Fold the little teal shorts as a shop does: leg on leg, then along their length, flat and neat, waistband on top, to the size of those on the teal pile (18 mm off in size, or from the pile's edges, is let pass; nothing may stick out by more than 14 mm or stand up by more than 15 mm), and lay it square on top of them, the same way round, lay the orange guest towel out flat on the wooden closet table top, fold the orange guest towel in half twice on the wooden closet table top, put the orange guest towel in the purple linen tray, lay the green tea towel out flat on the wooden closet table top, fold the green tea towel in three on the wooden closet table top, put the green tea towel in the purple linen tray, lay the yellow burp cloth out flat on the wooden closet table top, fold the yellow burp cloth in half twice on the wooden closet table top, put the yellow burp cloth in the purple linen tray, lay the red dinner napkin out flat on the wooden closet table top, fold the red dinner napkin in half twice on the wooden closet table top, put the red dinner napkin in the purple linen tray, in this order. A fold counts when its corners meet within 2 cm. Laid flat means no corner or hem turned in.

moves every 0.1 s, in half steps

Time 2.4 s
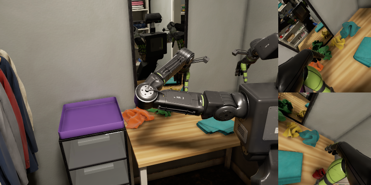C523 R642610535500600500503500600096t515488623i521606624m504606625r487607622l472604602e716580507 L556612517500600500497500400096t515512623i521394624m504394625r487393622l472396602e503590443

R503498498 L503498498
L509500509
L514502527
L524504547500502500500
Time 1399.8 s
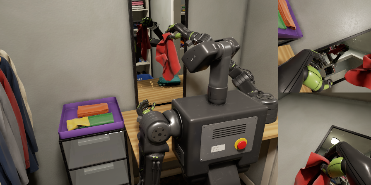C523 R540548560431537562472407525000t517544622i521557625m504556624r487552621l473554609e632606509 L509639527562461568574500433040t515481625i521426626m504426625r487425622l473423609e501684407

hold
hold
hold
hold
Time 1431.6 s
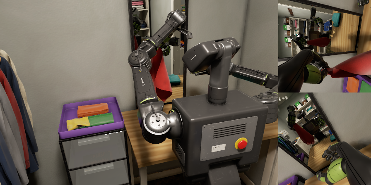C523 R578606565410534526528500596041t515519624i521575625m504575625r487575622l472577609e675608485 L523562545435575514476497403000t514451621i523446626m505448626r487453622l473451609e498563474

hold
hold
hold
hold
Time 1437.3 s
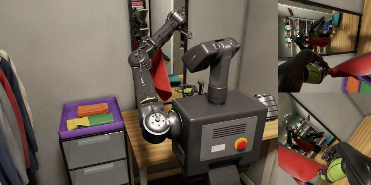C523 R549618523423506564564500577029t516526624i521570625m504570625r487570622l472572609e630653493 L523562545435575514476497403000t514451621i523446626m505448626r487453622l473451609e498563474

R422514461505522506500t499499500i501500500m500501500l500499500e361568453
R420512469506522505500t500504500i500498500m500499500e371552446
R432506478505518504500t500498500i500499500m500498500e399534450
R449502485504512502500e431514466
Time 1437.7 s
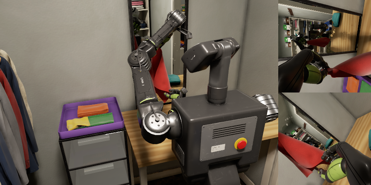C523 R533621517434501575575500566025t515528624i521568625m504569625r487569622l472571609e604664482 L523562545435575514476497403000t514451621i523446626m505448626r487453622l473451609e498563474

R472498493e466502488
Ri500501500
hold
R503498498
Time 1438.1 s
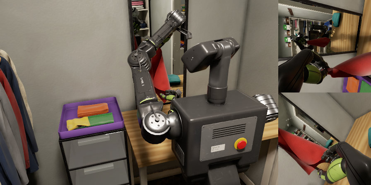C523 R530621516436500577577500564028t515525624i521568625m504568625r487569622l472571609e599665480 L523562545435575514476497403000t514451621i523446626m505448626r487453622l473451609e498563474

hold
hold
hold
hold
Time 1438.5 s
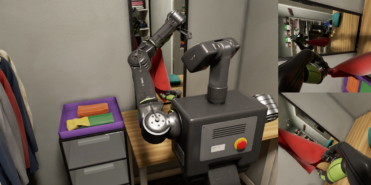C523 R530621516436500577577500564028t515525624i521569625m504568625r487569622l472571609e599665480 L523562545435575514476497403000t514451621i523446626m505448626r487453622l473451609e498563474

R502500499
hold
hold
hold
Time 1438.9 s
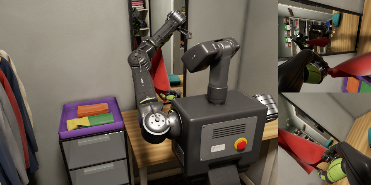C523 R530621516436500577577500564028t515525624i521569625m504568625r487569622l472571609e600665480 L523562545435575514476497403000t514451621i523446626m505448626r487453622l473451609e498563474

hold
hold
R496498505501500502500
R488500514r500499500
R481502521502496503500t500504500i500498500m500499500
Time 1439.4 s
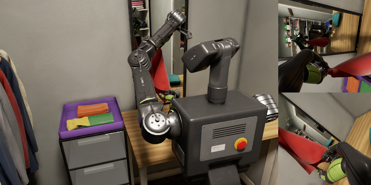C523 R528621518436499576576500564028t515525624i521569625m504568625r487569622l472571609e599665480 L523562545435575514476497403000t514451621i523446626m505448626r487453622l473451609e498563474

R476502525t500499500i500501500m500501500l500499500
R476502528504496502500t500503500i500498500m500499500
R478500528505494504500t499500500i500499500m500501500e502490513
R480500527504494505500t500500501i500499500m500499500e505490514
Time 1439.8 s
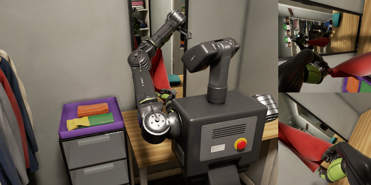C523 R523622525433495574574500567025t515527624i521567625m504568625r487568622l472570609e599663482 L523562545435575514476497403000t514451621i523446626m505448626r487453622l473451609e498563474

R481502524502496503500t500499500e501492509
R481500521503496500500t500499500
R483498520503496500500
R484498519501498502500e494488512
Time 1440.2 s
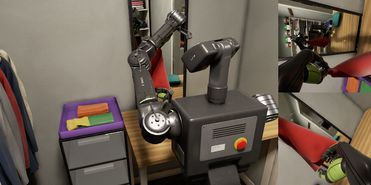C523 R518622530431493572572500569026t515526624i521567625m504567625r487568622l472570609e599662484 L523562545435575514476497403000t514451621i523446626m505448626r487453622l473451609e498563474

R486498518e493482518
R485496516e493478520
R486492515e491476519
R488492514e493478518
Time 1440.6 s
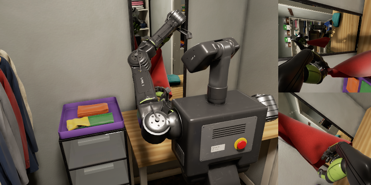C523 R515621534431493572572500569026t515526624i521567625m504567625r487568622l472570609e597657487 L523562545435575514475497403000t514451621i523446626m505448626r487453622l473451609e498563474

R488494511e493478515
R490494510e496480515
R495494506e498482514
R498496501
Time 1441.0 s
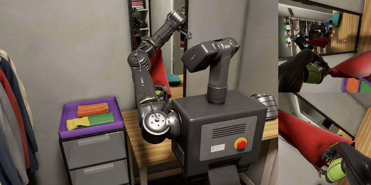C523 R513621536431493572572500569026t515526624i521567625m504567625r487568622l472570609e596653491 L523562545435575514476497403000t514451621i523446626m505448626r487453622l473451609e498563474

hold
hold
hold
hold
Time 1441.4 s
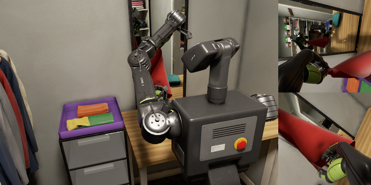C523 R513621536431493572572500569026t515526624i521567625m504567625r487568622l472570609e596653491 L523562545435575514476497403000t514451621i523446626m505448626r487453622l473451609e498563474

hold
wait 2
R497498500500502500500e494492505
R493498500500504500500t500499500i500501500m500501500e489484508
R489498498499506498500e480480507
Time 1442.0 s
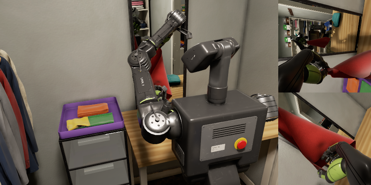C523 R512621536432493573573500568027t515526624i521568625m504568625r487568622l472570609e595651492 L523562545435575514476497403000t514451621i523446626m505448626r487453622l473451609e498563474

R487496499499508498500r500501500l500501500e476480505
R488496501499508498500e475480506
R490496503499508498500i500501500m500501500e478480507
R491496501499506498500e482480506
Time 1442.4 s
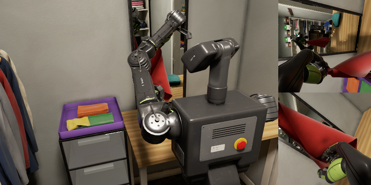C523 R509620537437495577577500563028t515525624i521568625m504569625r487569622l472571609e590647493 L523562545435575514476497403000t514451621i523446626m505448626r487453622l473451609e498563474

R492496503497506500500t500499500e485480506
R495496504497506500500e488480507
R494496502499504498500e489482505
R496494501e492482506
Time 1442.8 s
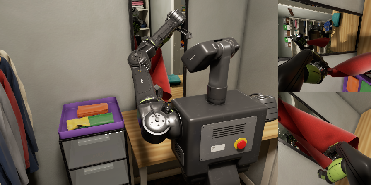C523 R508620538439496579580500561029t515525624i521569625m504569625r487569622l472571609e587643494 L523562545435575514476497403000t514451621i523446626m505448626r487453622l473451609e498563474

R498498501500502500500e495484506
R500496500500502500500
hold
R503498498
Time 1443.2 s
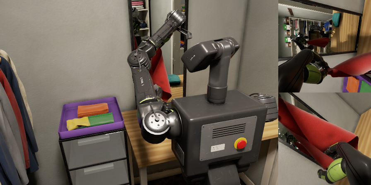C523 R507620538440496580580500560029t515524624i521569625m504569625r487569622l472571609e586641495 L523562545435575514476497403000t514451621i523446626m505448626r487453622l473451609e498563474

hold
hold
hold
hold
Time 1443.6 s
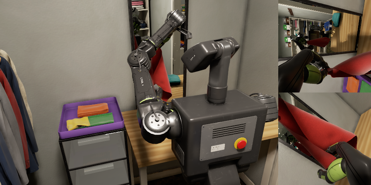C523 R507620538440496580580500560029t515524624i521569625m504569625r487569622l472571609e587641495 L523562545435575514476497403000t514451621i523446626m505448626r487453622l473451609e498563474

hold
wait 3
R505498496
R505498494500498500500
R509496491500496500500
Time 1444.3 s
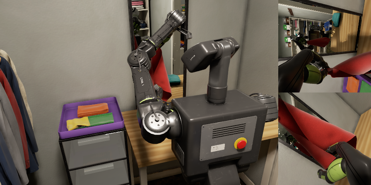C523 R508620538440496580580500560029t515524624i521569625m504569625r487569622l472571609e587641495 L523562545435575514476497403000t514451621i523446626m505448626r487453622l473451609e498563474

R512496489500496500500
R513498488500496500500
R511498487500496500500
R510496490500496500500
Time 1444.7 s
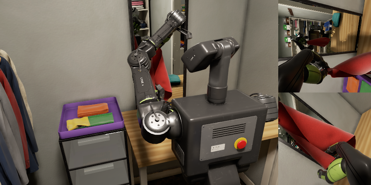C523 R510620536437497578578500563029t515524624i521569625m504569625r487569622l472571609e590642496 L523562545435575514476497403000t514451621i523446626m505448626r487453622l473451609e498563474

R507496492
R504498495501498502500
hold
hold
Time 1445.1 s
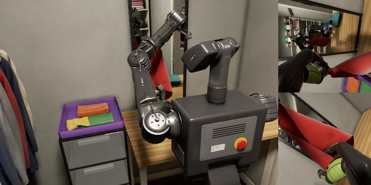C523 R511620535436496577577500564029t515524624i521569625m504569625r487569622l472571609e591643496 L523562545435575514476497403000t514451621i523446626m505448626r487453622l473451609e498563474

hold
hold
hold
R502496499
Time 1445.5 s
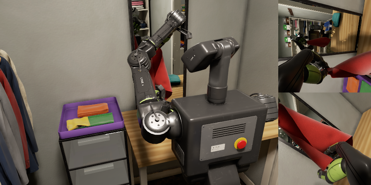C523 R511620535436496577577500564029t515524624i521569625m504569625r487569622l472571609e591643496 L523562545435575514476497403000t514451621i523446626m505448626r487453622l473451609e498563474

hold
hold
hold
hold
hold
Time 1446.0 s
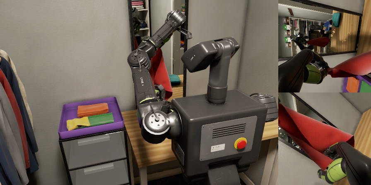C523 R511620535436496577577500564029t515524624i521569625m504569625r487569622l472571609e591643496 L523562545435575514476497403000t514451621i523446626m505448626r487453622l473451609e498563474

hold
hold
hold
hold
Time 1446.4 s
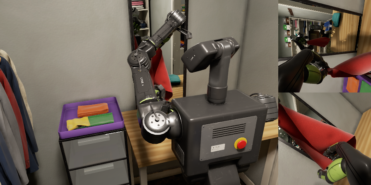C523 R511620535436496577577500564029t515524624i521569625m504569625r487569622l472571609e591643496 L523562545435575514476497403000t514451621i523446626m505448626r487453622l473451609e498563474

hold
hold
hold
hold
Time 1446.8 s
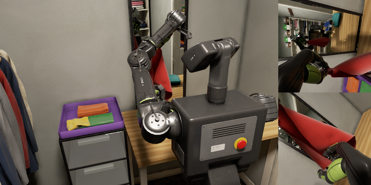C523 R511620535436496577577500564029t515524624i521569625m504569625r487569622l472571609e591643496 L523562545435575514476497403000t514451621i523446626m505448626r487453622l473451609e498563474

hold
hold
hold
hold
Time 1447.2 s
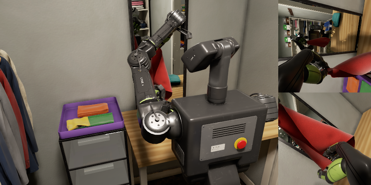C523 R511620535436496577577500564029t515524624i521569625m504569625r487569622l472571609e591643496 L523562545435575514476497403000t514451621i523446626m505448626r487453622l473451609e498563474

hold
hold
hold
hold
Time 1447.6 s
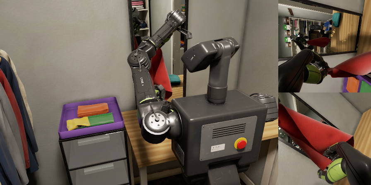C523 R511620535436496577577500564029t515524624i521569625m504569625r487569622l472571609e591643496 L523562545435575514476497403000t514451621i523446626m505448626r487453622l473451609e498563474

hold
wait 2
R504498499t501502500i500499500r500495500l500495500
R506498501t501507499i500497500m500499500
R507498502t500505500i500495500m500496500
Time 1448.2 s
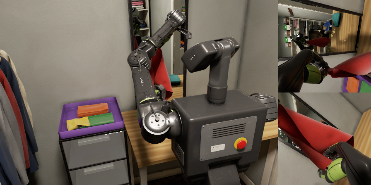C523 R511620536436496577577500564024t515528624i521567625m504568625r487565622l472567609e592643496 L523562545435575514476497403000t514451621i523446626m505448626r487453622l473451609e498563474

R508498501t500504500i500495500r500495500l500495500
R508498501t500502500i500495500m500496500e510490510
R510498503t500503500i500495500m500496500r500495500l500495500e509484513
R508496504t500503500i500495500m500496500r500495500l500495500
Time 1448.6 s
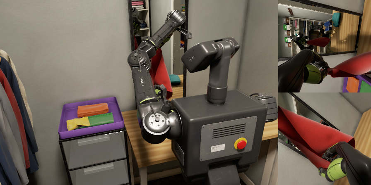C523 R513620537436496577577500564015t515532624i521561625m504563625r487560622l472562609e594641498 L523562545435575514476497403000t514451621i523446626m505448626r487453622l473451609e498563474

R507498502t500503500i500495500m500496500
R506498501t500503500i500496500m500495500
Rt500504500m500495500
hold
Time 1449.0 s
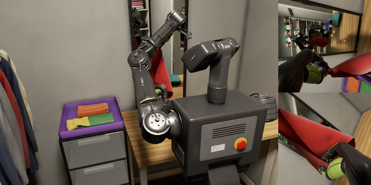C523 R514620537436496577577500564006t515536624i521556625m504557625r487557622l472559609e595641498 L523562545435575514476497403000t514451621i523446626m505448626r487453622l473451609e498563474

Rt500503499i500497499m500500499r500495500l500495500
Rt499503500i500495500m500496500
R502496499t499503500r500494500l500495500
Ri500495500r500494500l500495500
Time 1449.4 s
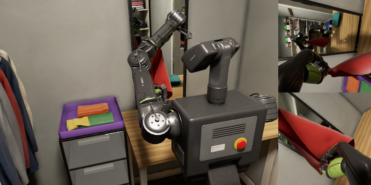C523 R514620537436496577577500564000t515538624i521552626m504554625r487551622l472553609e595641498 L523562545435575514476497403000t514451621i523446626m505448626r487453622l473451609e498563474

Rt500504500i500494499m500495500l500495500
Rm500495500
Rt500506500m500495500
Rt501507500m500496500
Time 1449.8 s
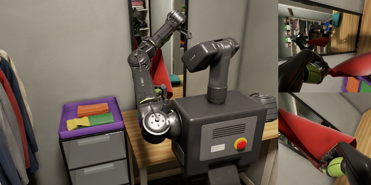C523 R514620537436496577577500564000t514539626i522550626m504550626r487547622l472549609e595641498 L523562545435575514476497403000t514451621i523446626m505448626r487453622l473451609e498563474

Rt501506498m500498499
Rt502513495i499492497m501496497
Rt502520492i498489495m501494496
Rt503522492i498488495m501493497
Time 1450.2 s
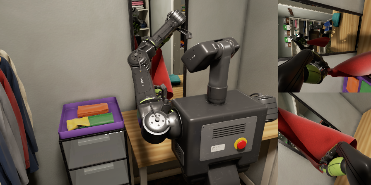C523 R514620537436496577577500564000t514540625i521550625m504550626r487547622l472549609e595641498 L523562545435575514476497403000t514451621i523446626m505448626r487453622l473451609e498563474

hold
hold
hold
hold
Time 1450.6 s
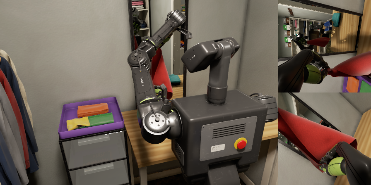C523 R514620537436496577577500564000t514540625i521550625m504550626r487547622l472549609e595641498 L523562545435575514476497403000t514451621i523446626m505448626r487453622l473451609e498563474

hold
hold
hold
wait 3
R502500493499500498500 L496502498500498497500
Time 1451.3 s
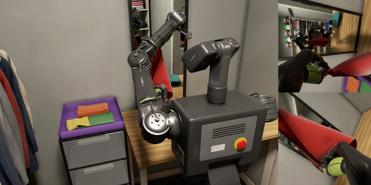C523 R514620537436496577577500564000t514540625i521550625m504550626r487547622l472549609e595641498 L523562545435575514476497403000t514451621i523446626m505448626r487453622l473451609e498563474

R506502488500500497500e504514495 L490506500500494490500
R511502485500498497500e509522491 L486512501501490482500e484504499
R514502482500498497500e513522491 L484514502501488477500e478500497
R517502480502500496500e513520491 L481514501502488476500e474504499
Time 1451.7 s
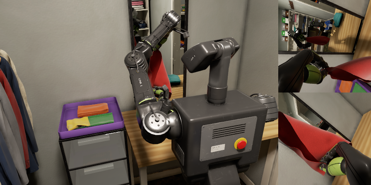C523 R516620534435498576576498565000t514540625i521550625m504550626r487547622l472549609e596645497 L520566546445583510483501401000t514451621i523445626m505448626r487453622l473451609e495563474

R520506480502500496500e516522491 L483518500501488474500
R523506483500498497500e520522493 L484518502501486474500
R523504488499498496500e521520492 L486516501499486476500
R527502493501498494500e524518492 L487518499499486476500e476510501
